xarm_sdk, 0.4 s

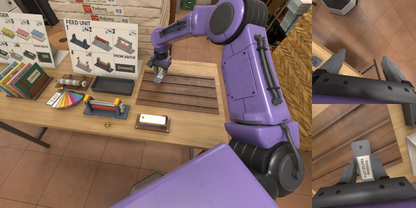R 595 -305 84, 0 0 -100, 79 61 0, 39. L 371 416 253, 0 0 -100, 0 100 0, 94. Base. Head -27 56. Camera 113 -32 616, 50 -25 -83, -45 -89 0
right.set_servo_cartesian([595.3, -304.9, 84.0, 179.8, 0.1, 127.6])
right.set_gripper_position(353)
left.set_servo_cartesian([371.1, 415.9, 253.4, 180.0, 0.0, 180.0])
left.set_gripper_position(850)
base.move(0.0, 0.0, 0.0)
head.move(-27.0, 56.1)

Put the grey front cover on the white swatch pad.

right.set_servo_cartesian([542.5, -264.7, 87.7, 180.0, -0.2, 107.3])
right.set_gripper_position(310)
left.set_servo_cartesian([371.1, 416.0, 253.3, 180.0, 0.0, 180.0])
base.move(0.1, 0.0, 0.0)
